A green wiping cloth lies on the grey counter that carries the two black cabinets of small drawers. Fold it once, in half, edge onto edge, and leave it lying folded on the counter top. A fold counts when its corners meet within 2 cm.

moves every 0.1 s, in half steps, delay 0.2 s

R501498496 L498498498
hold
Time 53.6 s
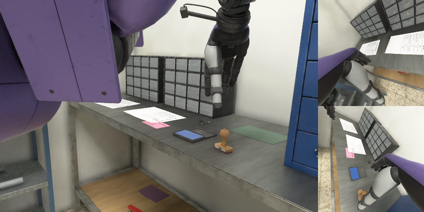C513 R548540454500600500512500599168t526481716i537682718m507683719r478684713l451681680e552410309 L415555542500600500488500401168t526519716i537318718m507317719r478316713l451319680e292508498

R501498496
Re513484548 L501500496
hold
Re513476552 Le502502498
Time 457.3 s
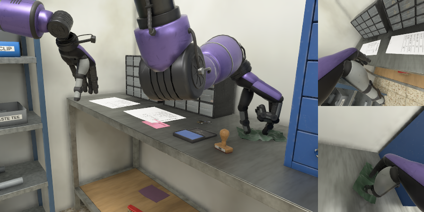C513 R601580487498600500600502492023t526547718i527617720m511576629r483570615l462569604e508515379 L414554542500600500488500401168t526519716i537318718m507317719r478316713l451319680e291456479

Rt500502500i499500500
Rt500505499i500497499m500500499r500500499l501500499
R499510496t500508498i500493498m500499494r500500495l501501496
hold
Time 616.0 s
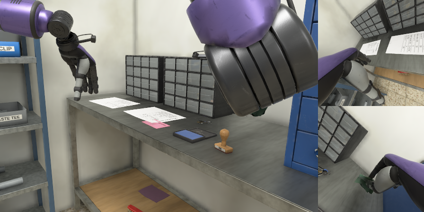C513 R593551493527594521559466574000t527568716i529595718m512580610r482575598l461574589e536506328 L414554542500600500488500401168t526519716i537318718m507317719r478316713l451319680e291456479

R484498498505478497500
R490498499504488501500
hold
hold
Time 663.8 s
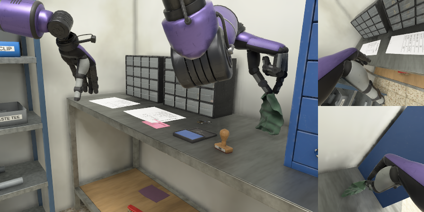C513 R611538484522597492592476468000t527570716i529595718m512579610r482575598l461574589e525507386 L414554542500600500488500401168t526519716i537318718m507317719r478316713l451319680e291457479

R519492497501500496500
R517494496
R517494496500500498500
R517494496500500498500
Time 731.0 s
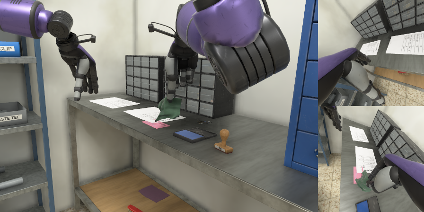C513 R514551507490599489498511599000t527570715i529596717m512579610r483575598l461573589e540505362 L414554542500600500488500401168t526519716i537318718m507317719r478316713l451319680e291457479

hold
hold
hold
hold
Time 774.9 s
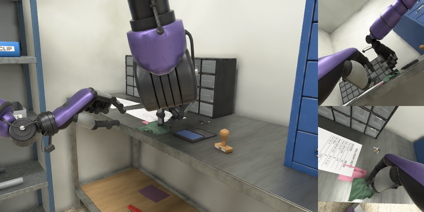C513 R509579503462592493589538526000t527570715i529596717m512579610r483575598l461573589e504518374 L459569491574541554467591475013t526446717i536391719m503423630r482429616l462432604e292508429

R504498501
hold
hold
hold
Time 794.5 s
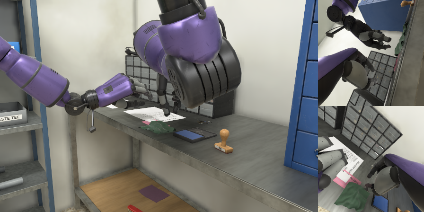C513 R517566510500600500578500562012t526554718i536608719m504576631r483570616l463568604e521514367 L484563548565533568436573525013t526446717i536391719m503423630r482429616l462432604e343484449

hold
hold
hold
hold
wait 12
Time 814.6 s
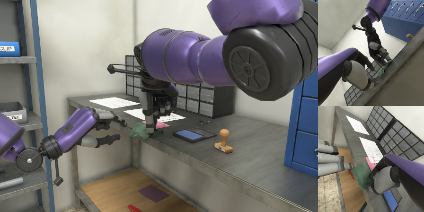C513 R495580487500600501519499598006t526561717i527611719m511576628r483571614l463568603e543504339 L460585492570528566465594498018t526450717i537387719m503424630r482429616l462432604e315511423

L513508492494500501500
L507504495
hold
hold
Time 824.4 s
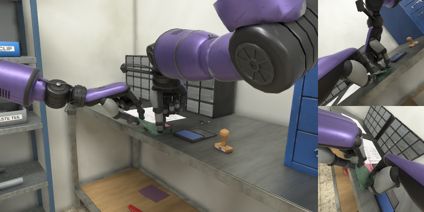C513 R505580495500600501519499598008t527560717i527611719m511576628r483571614l463568603e547501344 L480574503561574528433567469000t527430715i529406717m511421610r483425598l461427589e303500443

hold
hold
hold
hold
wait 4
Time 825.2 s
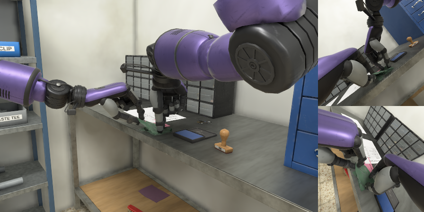C513 R505580495500600501519499598008t527560717i527611719m511576628r483571614l463568603e547501344 L480575503561574528433567469000t527430715i529406717m511421610r483425598l461427589e303500443

hold
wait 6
L505494493499500504500
L511492491499500506500
L518490490497498508500
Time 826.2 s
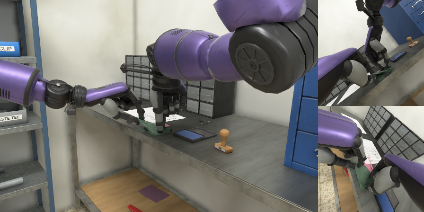C513 R505580495500600501519499598008t527560717i527611719m511576628r483571614l463568603e547501344 L480575503561574528433567469000t527430715i529406717m511421610r483425598l461427589e303500443

L519494491497498510500e534484519
L522496489497500510500e538474530
L518502490497502510500e539466536
L511506495497500510500e534472529
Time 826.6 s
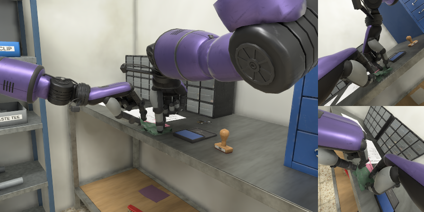C513 R505580495500600501519499598008t527560717i527611719m511576628r483571614l463568603e547501344 L482575502557577527430563466000t527430715i529406717m511421610r483425598l461427589e306498445

L506508497e530484516
L503508494499502504500e524496503
L500506498
L501506496
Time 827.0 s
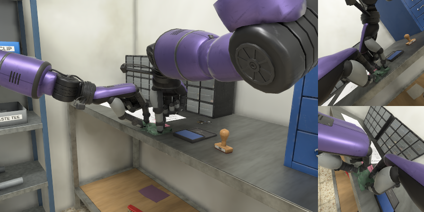C513 R505580495500600501519499598008t527560717i527611719m511576628r483571614l463568603e547501344 L485578501553581525427559465000t527430715i529406717m511421610r483425598l461427589e311492451

L500502498
hold
hold
hold
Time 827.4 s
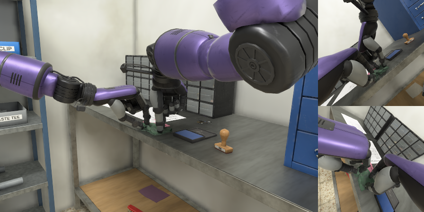C513 R505580495500600501519499598008t527560717i527611719m511576628r483571614l463568603e547501344 L485579501552582525426558466000t527430715i529405717m511421610r483425598l461427589e311493450

hold
Li502515495
hold
hold
Lt502484495
hold
L498500498
Li503516494
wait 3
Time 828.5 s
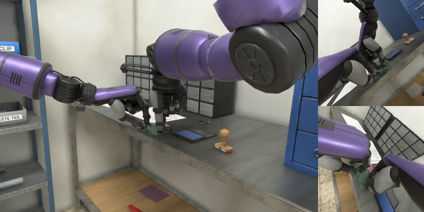C513 R505580495500600501519499598008t527560717i527611719m511576628r483571614l463568603e547501344 L485579501552582525426558465000t527430716i529405718m511421609r483425598l461427589e311493451

hold
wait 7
L500498500
L499500504
L499500506
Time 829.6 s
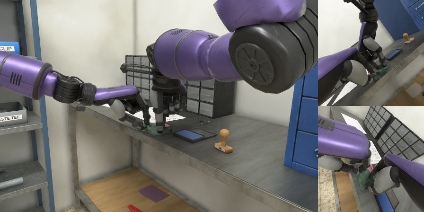C513 R505580495500600501519499598008t527560717i527611719m511576628r483571614l463568603e547501344 L485579501552582525426558465000t527430716i529405718m511421609r483425598l461427589e311493450

L497498508
L497498510
L496498512
L499498510
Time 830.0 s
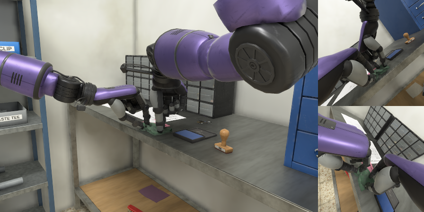C513 R505580495500600501519499598008t527560717i527611719m511576628r483571614l463568603e547501344 L485579502552582525426558465000t527430716i529405718m511421609r483425598l461427589e311493451

L499498510
L499500510
L499498510
L499498510
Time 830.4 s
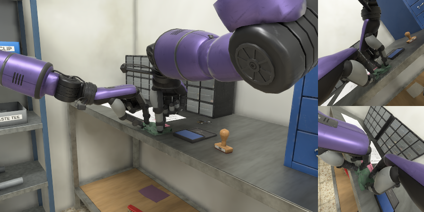C513 R505580495500600501519499598008t527560717i527611719m511576628r483571614l463568603e547501344 L485579505552582524426558465000t527430716i529405718m511421609r483425598l461427589e312493450

L500498512
L501498510
L501498508
L501496506
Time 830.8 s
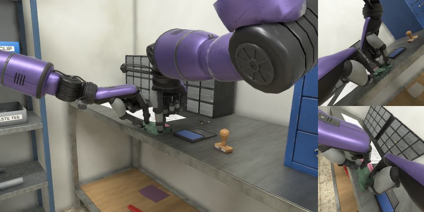C513 R505580495500600501519499598008t527560717i527611719m511576628r483571614l463568603e547501344 L485579507552582524426558465000t527430716i529405718m511421609r483425598l461427589e312493450

hold
hold
hold
hold
hold
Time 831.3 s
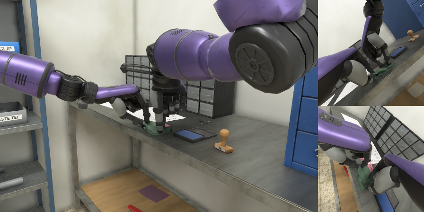C513 R505580495500600501519499598008t527560717i527611719m511576628r483571614l463568603e547501344 L485579508552582524426558465000t527430716i529405718m511421609r483425598l461427589e313493450

hold
hold
hold
hold
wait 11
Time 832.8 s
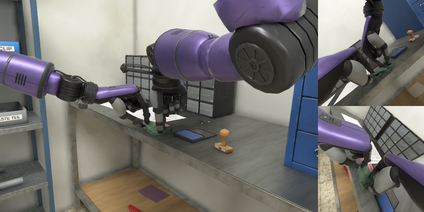C513 R505580495500600501519499598008t527560717i527611719m511576628r483571614l463568603e547501344 L485579508552582524426558465000t527430716i529405718m511421609r483425598l461427589e313493450

hold
L500496502
hold
L499496504
L497496506
L497496508
L497496508
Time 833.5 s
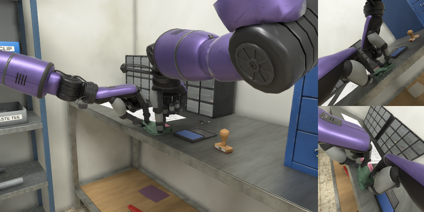C513 R505580495500600501519499598008t527560717i527611719m511576628r483571614l463568603e547501344 L485579509552582524426558465000t527430716i529405718m511421609r483425598l461427589e313493450

hold
L498496502
hold
hold
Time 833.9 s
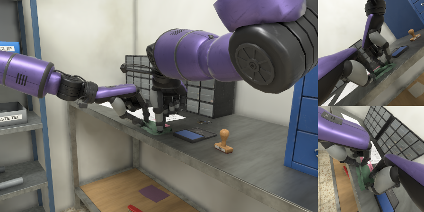C513 R505580495500600501519499598008t527560717i527611719m511576628r483571614l463568603e547501344 L484579511552582524426558465000t527430716i529405718m511421609r483425598l461427589e313493450

hold
hold
hold
hold
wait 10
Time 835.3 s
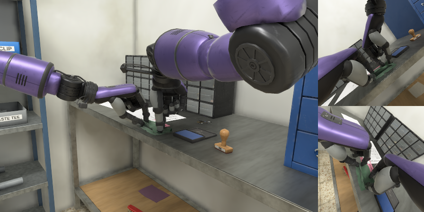C513 R505580495500600501519499598008t527560717i527611719m511576628r483571614l463568603e547501344 L484579511552582524426558465000t527430716i529405718m511421609r483425598l461427589e313493450

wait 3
L501490496502500498500
L500490498503498496500
L499488496t501484494
L497488494
L499488494t500489497i501511497m500501503r500501503l501501503
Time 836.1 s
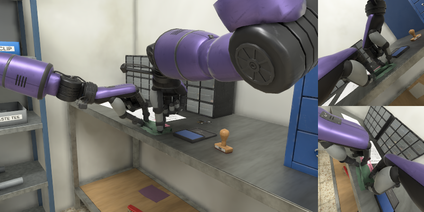C513 R505580495500600501519499598008t527560717i527611719m511576628r483571614l463568603e547501344 L484579511553581525427559465000t527430716i529405718m511421609r483425598l461427589e312495448

L499488496t500501500i500499500m500502507r500501507l501502506
L499488496t499509502i498492502m500502516r500506512l502505510
L501486496t499510502i498491502m500501510r500503512l501503511
L501488494t499510501i498490501
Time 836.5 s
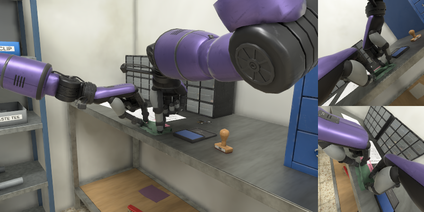C513 R505580495500600501519499598008t527560717i527611719m511576628r483571614l463568603e547501344 L483578510553581526427559465000t527431716i529405718m511423615r483426604l462429594e311496447

L499490494i500496500m499500504r500500504l501500503
L495492493t500507500i499497500m499500504r500500503l501500502
L491492491i500498500m499500504r500500502
L488492488t500506501m500500503
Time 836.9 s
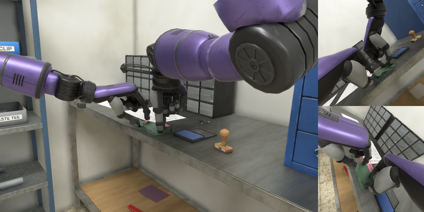C513 R505580495500600501519499598008t527560717i527611719m511576628r483571614l463568603e547501344 L483577509553581526427559465005t526440717i527395719m511424627r483430615l463432603e310494449

L484492484
L479494479t500505501
L473494478
L467490475500502502500t500504501e474492511
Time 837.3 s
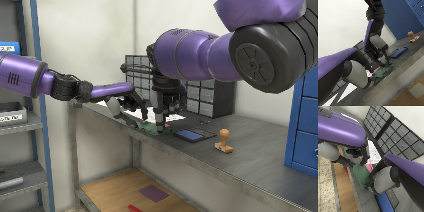C513 R505580495500600501519499598008t527560717i527611719m511576628r483571614l463568603e547501344 L479577507553581526428559465009t526443717i528393719m511424629r483429616l463432604e305494450

L463486475e469484518
L461476478500502500500t500499500e465482519
L456472482t500497500
L457464492t500496500
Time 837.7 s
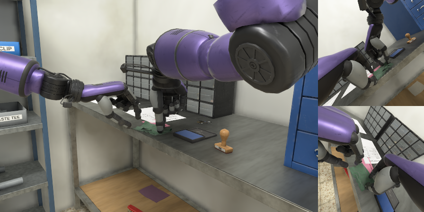C513 R505580495500600501519499598008t527560717i527611719m511576628r483571614l463568603e547501344 L471574502553581527427559465012t526447718i528393719m511424630r483429616l463432604e295492453

L462462501
L471466508
L479474509
L491482507
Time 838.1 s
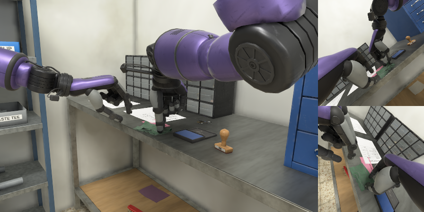C513 R505580495500600501519499598008t527560717i527611719m511576628r483571614l463568603e547501344 L462567502553580527427559465008t526443718i528393719m511424630r483429616l463432604e285486457

hold
Lm499500501
L500498498
Lm499500500
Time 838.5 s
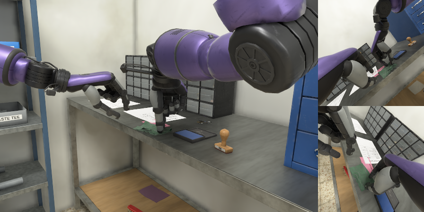C513 R505580495500600501519499598008t527560717i527611719m511576628r483571614l463568603e547501344 L461566503553581526427559466008t526443718i528393719m511424630r483429616l463432604e284484459

hold
L500496498i501500500
L502494498m499500500
hold
hold
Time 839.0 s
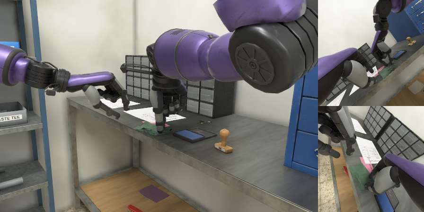C513 R505580495500600501519499598008t527560717i527611719m511576628r483571614l463568603e547501344 L461565503553581526427559466008t526443718i529393719m510424630r483429616l463432604e284484459

Lm499500500
Li501500500
Lm498500500
R501506496
hold
Li500499500m499500500
R502508498 L500498498m498500500
